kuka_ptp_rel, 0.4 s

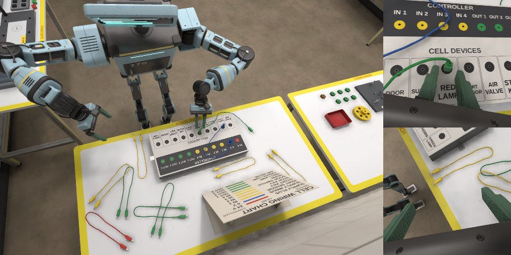R joints -10 117 43 114 126 -59 -37, 473 -271 214, 15 45 -88, 95 -31 0, 110. L joints 108 53 -90 126 -136 68 -113, 533 182 92, 62 -17 -77, -26 -97 0, 28. Torso joints 383. Base. Camera 988 -89 1056, -42 20 -88, 32 95 7

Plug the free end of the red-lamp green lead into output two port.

R: PTP_REL {A1 -0.10, A2 0.03, A3 -0.02, A4 -0.03, A5 -0.01, A6 0.06, A7 -0.04}
L: PTP_REL {A1 5.07, A2 4.16, A3 3.11, A4 3.40, A5 9.94, A6 6.61, A7 5.48}
